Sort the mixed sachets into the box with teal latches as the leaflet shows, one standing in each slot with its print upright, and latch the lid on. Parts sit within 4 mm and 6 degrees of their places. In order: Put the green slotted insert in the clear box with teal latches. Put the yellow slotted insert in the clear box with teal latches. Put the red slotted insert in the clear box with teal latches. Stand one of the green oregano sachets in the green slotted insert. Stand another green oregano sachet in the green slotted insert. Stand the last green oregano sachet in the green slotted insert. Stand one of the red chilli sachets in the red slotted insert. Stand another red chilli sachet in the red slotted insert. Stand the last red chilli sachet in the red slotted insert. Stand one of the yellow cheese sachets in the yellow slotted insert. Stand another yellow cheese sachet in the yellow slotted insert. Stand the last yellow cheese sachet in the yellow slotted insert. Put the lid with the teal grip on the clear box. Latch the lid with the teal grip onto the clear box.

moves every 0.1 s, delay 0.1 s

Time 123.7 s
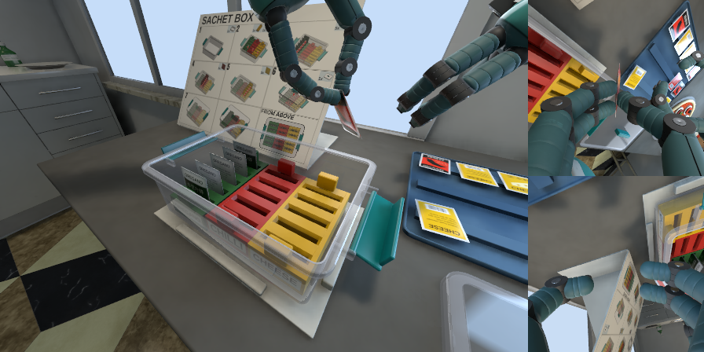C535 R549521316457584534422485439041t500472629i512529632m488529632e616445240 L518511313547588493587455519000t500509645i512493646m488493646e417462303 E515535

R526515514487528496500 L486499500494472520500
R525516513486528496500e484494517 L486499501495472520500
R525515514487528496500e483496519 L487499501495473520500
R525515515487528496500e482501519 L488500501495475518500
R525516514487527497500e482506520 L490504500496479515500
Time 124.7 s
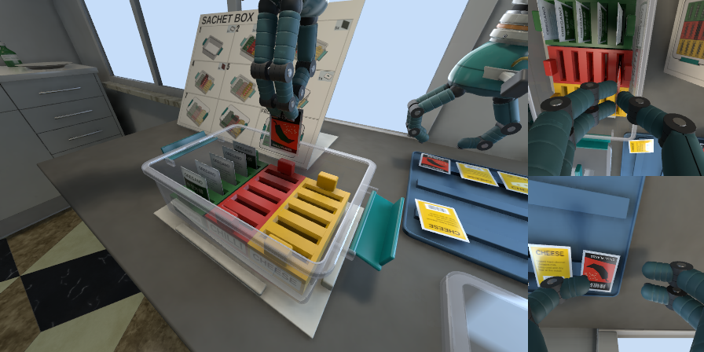C535 R576537330495599512408491537047t500467629i512531631m488531631e598448259 L506516313497600495557506582000t500508645i512493646m488493646e434452305 E515535

R512507507494513498500 L500511499
R508505505497508499500 L500504500
R504502502499504499500
hold
hold
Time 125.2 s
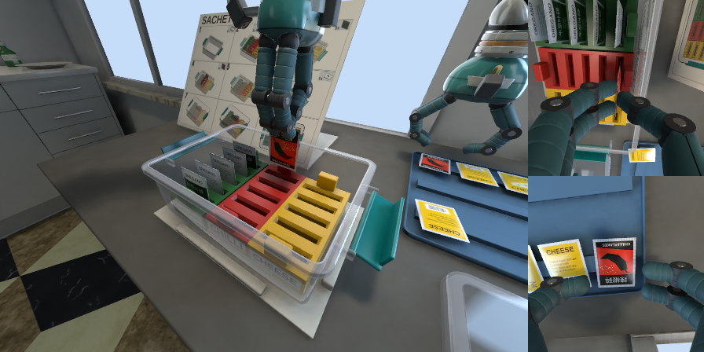C535 R583541334500600500421500561047t500467629i512531631m488531631e592455265 L506522313497600495557506582000t500508645i512493646m488493646e435455305 E515535

hold
R501507501 L500504500499501500500
R501514501 L500509500498501500500
R500518500 L500511500498501500500
R500515500500501500500 L500510500
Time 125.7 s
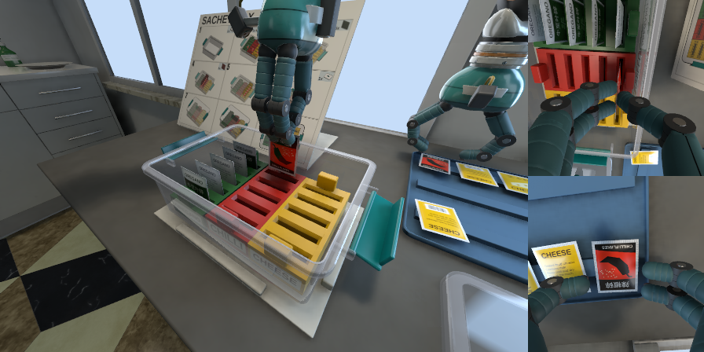C535 R584545334500600500421500561047t500467629i512531631m488531631e591457265 L506525313497600493557508582000t500508645i512493646m488493646e435456305 E515535

R500513500 L500511499
R500510500 L499512499501500499500
R500506500 L499510499
R500503500t500503500i500496500m500496500 L499508499501500499500t500494498i500505498m500505498
R500503500t500504500i500495500m500495500 Lt500498499i500502499m500502499
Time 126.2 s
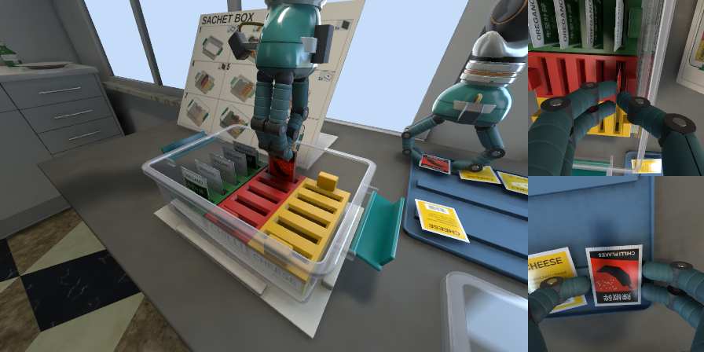C535 R584550334500600500421500562046t500468629i512531631m488531631e591461266 L506530313498600494558507581000t500508645i512493646m488493646e434459306 E515535

Rt500507500i500495500m500495500 Lt500501500i500499500m500499500
Rt500501501i500499500m500499500 Lt500502500i500498500m500498500
Rt500503500i500498499m500498499 Lt500503500i500497500m500497500
Rt500503499i500496498m500497498
Li500497500m500497500
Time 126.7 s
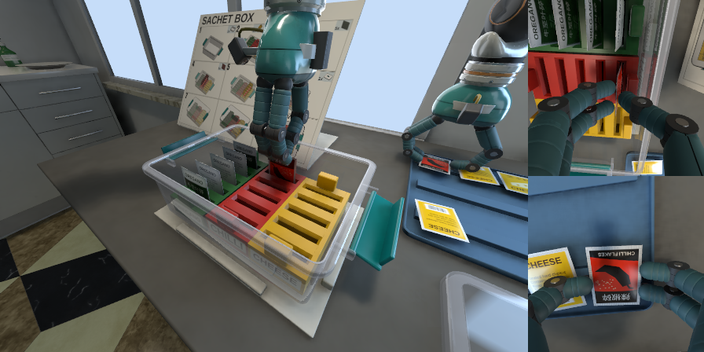C535 R584550334500600500421500562041t500470629i512529631m488528631e590461266 L506531313498600494558506581004t500511645i512491647m488491646e434460306 E515535

Rm500497499
R500501500i500497499 L500498501t500503500i500496500m500496500
R501495500 L500492501
R500487499500499500500 L501484500
R497481499501497500500 L502476500500504498500e497484498
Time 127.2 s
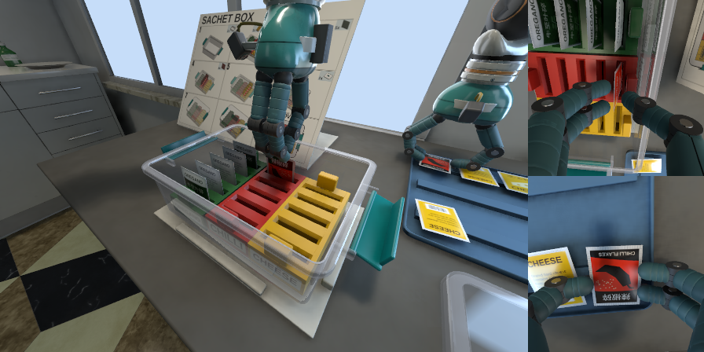C535 R584549334500600500421500562039t500471629i512527630m488527630e590461266 L506529313498600494558506581011t500515645i512486647m488486646e434459306 E515535

R493481497503494501500 L503473500500509495500
R488485494505488502500 L506479500502515490500
R483489491508482503500 L508488500504520485500
R478489489510478504500 L509492501505522483500
R475487488511475505500 L509492501505523483500
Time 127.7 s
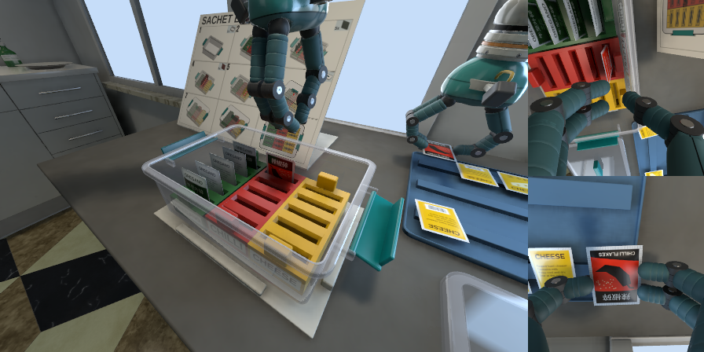C535 R577541331496599509410492543039t500471629i512527630m488527630e596451261 L509519313514599497576491564013t500515645i512486647m488486647e428455305 E515535

R474487487511473505500 L509491501505523483500
R473487486512473505500 L509492501505523483500
R473486486512473505500 L510492502505523482500
R474486487512473505500 L510492502504523482500
R474488487511473505500 L510492502505523483500
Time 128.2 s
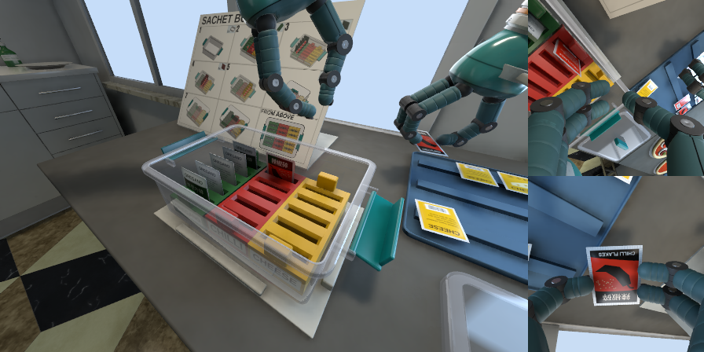C535 R563533324479595525402480492039t500471629i512527630m488527630e606445252 L515514313543590494588460526013t500515645i512486647m488486647e417461303 E515535

R474488487511474505500 L510493502505523483500
R474487487512474505500 L510493502505523483500
R474487488512473505500 L510493502505522483500
R474488488512473505500 L509494502504519485500
R474489489512473504500 L507496502503516488500
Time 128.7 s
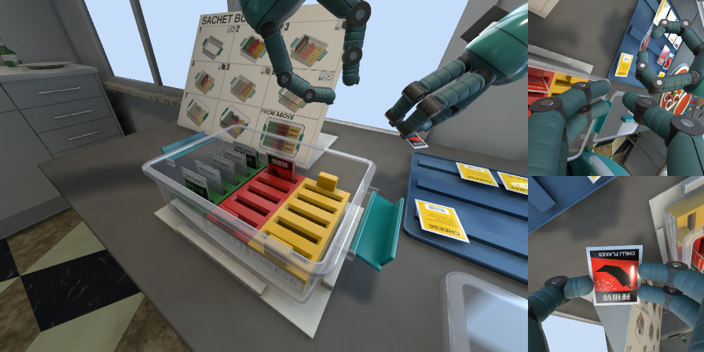C535 R548526318457586528421480442039t500471629i512527630m488527630e613448245 L521509314563575479574434487013t500515645i512486647m488486647e413471302 E515535

R474488489513474504500 L505497501503512491500
R476488489513476504500 L503498501502507494500
R479490490513480503500 L502499500
R483492492512485503500 L501499500500501500500
R488494495509490502500 L500500500
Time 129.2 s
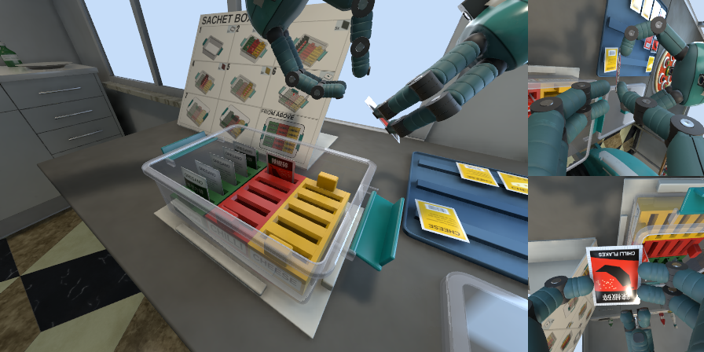C535 R535520312441576526454494412039t500471629i512527630m488527630e617454242 L523508314568568472563427474013t500515645i512486647m488486647e415477302 E515535

R493496497506494501500
R496498498
hold
R500500500
hold
Lt500505500i500495500m500495500
L498501500502501503500t500513500i500487500m500487500
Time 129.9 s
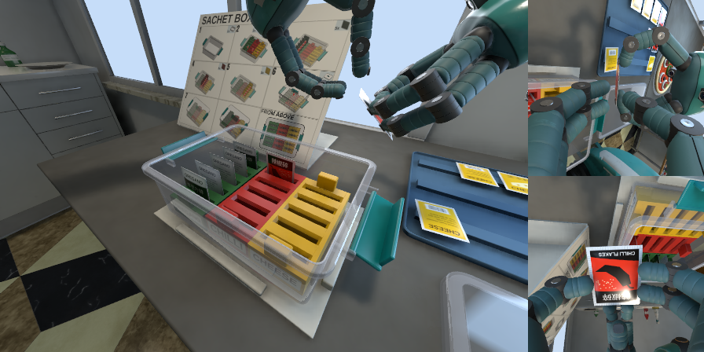C535 R532518311437573527461500408039t500471629i512527630m488527630e617456241 L523508314567568471563427473013t500515645i512486647m488486647e415477302 E515535

L495502500504501507500t500520500i500480500m500480500
L492502501507502512500t500520500i500480500m500480500
L488504501509503517500
L485506501512503521500
L483508501514504525500
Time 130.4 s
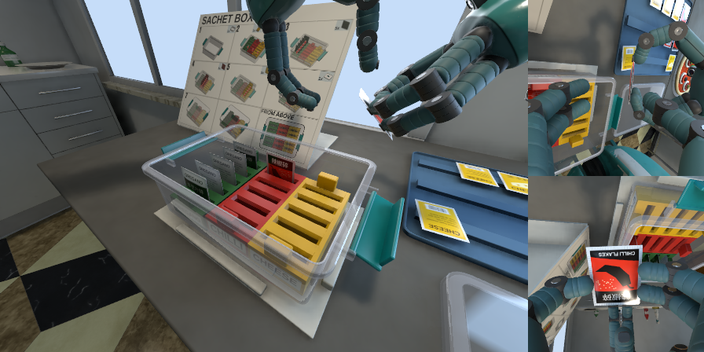C535 R532518311437573527461500408039t500471629i512527630m488527630e618456241 L519509315554581477573441465057t500538645i512464647m488464647e418470303 E515535

L482508501515504526500
L482508501515504527500i500499500
L482509500515504527500
L482509500514505527500
L482509500514505526500e531481500
